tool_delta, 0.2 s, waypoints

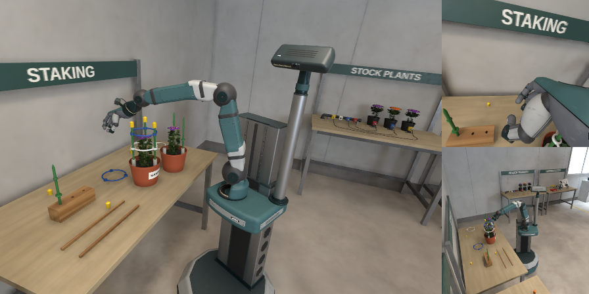R -485 388 1027, -39 84 -37, -69 -1 72, 17, tips 17 24 106, 17 70 108, 6 43 74. Base. Camera 1461, 3 38 93, 100 -9 0

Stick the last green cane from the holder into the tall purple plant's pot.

R532495549504501493499t500500500i500500500m500500500 B500500500
